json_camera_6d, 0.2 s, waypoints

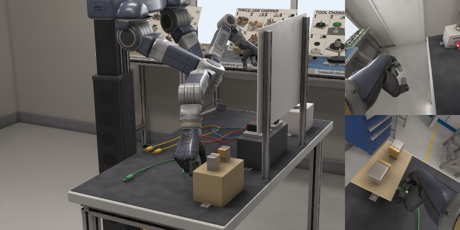R 86 175 1653, 35 87 35, -46 48 -75, 2, tips 17 35 106, 19 57 108, 7 45 62, -10 43 56, -22 42 51. L 350 -186 2451, 2 100 2, -100 2 4, 10, tips 17 -29 107, 18 -65 108, 6 -43 74, -10 -40 66, -21 -39 59. Base. Camera 1519, -3 -96 -28
{"right": {"position": [0.086, 0.175, 1.653], "rotation": [0.817, -0.102, -0.568, -0.459, 0.482, -0.746], "gripper": 0.002, "thumb": [0.017, 0.035, 0.106], "index": [0.019, 0.057, 0.108], "middle": [0.007, 0.045, 0.062], "ring": [-0.010, 0.043, 0.056], "little": [-0.022, 0.042, 0.051]}, "left": {"position": [0.350, -0.186, 2.451], "rotation": [-0.036, 0.023, -0.999, -0.999, 0.019, 0.036], "gripper": 0.010, "thumb": [0.017, -0.029, 0.107], "index": [0.018, -0.065, 0.108], "middle": [0.006, -0.043, 0.074], "ring": [-0.010, -0.040, 0.066], "little": [-0.021, -0.039, 0.059]}, "base": [0.000, 0.000, 0.000]}

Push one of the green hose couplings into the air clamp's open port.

{"right": {"position": [0.097, 0.175, 1.648], "rotation": [0.818, -0.106, -0.566, -0.455, 0.482, -0.748], "gripper": 0.000, "thumb": [0.019, 0.049, 0.098], "index": [0.022, 0.044, 0.100], "middle": [0.007, 0.045, 0.063], "ring": [-0.010, 0.043, 0.055], "little": [-0.021, 0.042, 0.051]}, "left": {"position": [0.351, -0.186, 2.451], "rotation": [-0.036, 0.024, -0.999, -0.999, 0.019, 0.036], "gripper": 0.010, "thumb": [0.018, -0.029, 0.107], "index": [0.018, -0.065, 0.108], "middle": [0.006, -0.044, 0.074], "ring": [-0.010, -0.040, 0.065], "little": [-0.021, -0.040, 0.059]}, "base": [0.000, 0.000, 0.000]}
